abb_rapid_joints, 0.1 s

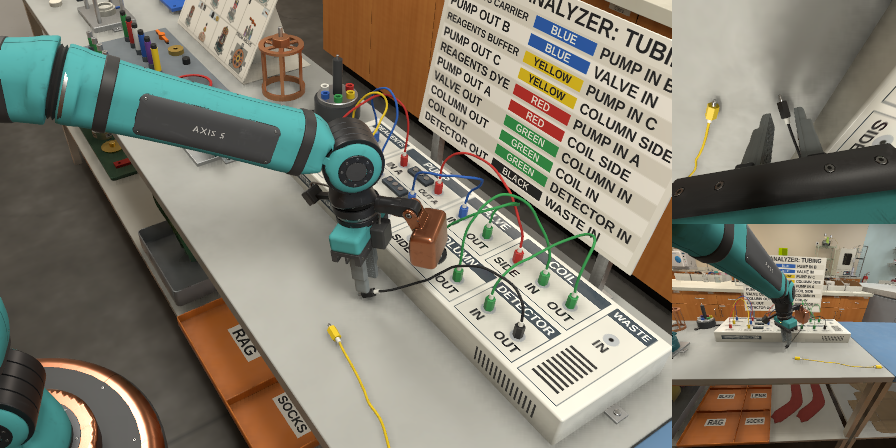R joints 29 2 110 -6 61 36, 595 -322 45, 7 -14 -99, 89 45 0, 26. Camera 105 -848 769, 48 59 -65, 78 -63 0
MoveAbsJ [29.4,2.1,110.0,-5.6,60.6,36.5], vmax, fine, tool0;
g_MoveTo 25.6;

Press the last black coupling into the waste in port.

MoveAbsJ [29.4,2.7,110.9,-5.9,58.9,36.3], vmax, fine, tool0;
